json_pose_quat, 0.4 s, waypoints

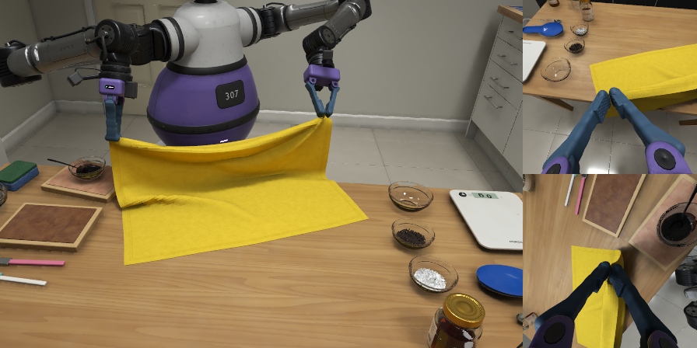R 387 -496 930, 23 -30 -92, -75 55 -37, 2. L 594 -27 932, 61 -48 -63, -46 -86 21, 1. Camera 1231 -802 1356, -64 56 -53, 65 76 2
{"right": {"position": [0.387, -0.496, 0.930], "rotation": [0.038, -0.437, 0.878, -0.191], "gripper": 0.002}, "left": {"position": [0.594, -0.027, 0.932], "rotation": [0.195, 0.885, -0.178, 0.382], "gripper": 0.001}}

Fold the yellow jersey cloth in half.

{"right": {"position": [0.427, -0.512, 0.893], "rotation": [0.036, -0.330, 0.933, -0.139], "gripper": 0.000}, "left": {"position": [0.634, -0.045, 0.895], "rotation": [0.264, 0.890, 0.003, 0.372], "gripper": 0.000}}
